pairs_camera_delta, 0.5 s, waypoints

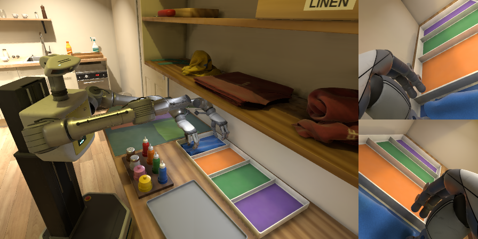R 73 143 1113, 12 96 26, 54 16 -83, 38, tips 14 23 134, 25 78 135, 7 78 136, -11 43 72. L 247 104 1195, 15 95 28, -65 -12 75, 39, tips 14 -23 134, 26 -78 136, 7 -78 135, -11 -43 72. Base. Camera 699, 2 -89 -46

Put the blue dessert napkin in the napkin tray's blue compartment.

R: position x=-5 y=-24 z=-1 rotation rx=+5.4 ry=-1.9 rz=+3.4 grip=-1 thumb thumb_x=+0 thumb_y=+0 thumb_z=+0 index index_x=+1 index_y=+0 index_z=+0 middle middle_x=+0 middle_y=+0 middle_z=-1 ring ring_x=+0 ring_y=+0 ring_z=+0 | L: position x=-6 y=-25 z=-1 rotation rx=+4.9 ry=-1.9 rz=+3.9 grip=+1 thumb thumb_x=+0 thumb_y=+0 thumb_z=+0 index index_x=+0 index_y=-1 index_z=+0 middle middle_x=+0 middle_y=-1 middle_z=+0 ring ring_x=+0 ring_y=+0 ring_z=-1 | base forward=+0 left=+0 turn_left=+0.0
